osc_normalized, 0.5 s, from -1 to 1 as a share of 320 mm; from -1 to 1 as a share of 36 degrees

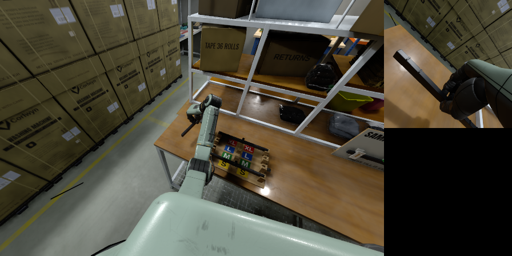R 198 -699 90, -6 -21 -98, 95 -31 0, 6, tips 20 41 148, 30 67 150, 8 67 150, -13 49 71. Base. Head -75 48. Camera 50 -77 724, 18 -65 -74, -96 -26 0

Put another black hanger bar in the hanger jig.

[-0.205, 0.089, 0.065, -0.011, 0.008, -0.548, 1.00, 0.000, 0.000, 0.000, 0.000, 0.000, 0.000, 0.000, 0.000, 0.000, 0.000, 0.005, -0.008, 0.000, 0.000, 0.000, 0.000, 0.000]
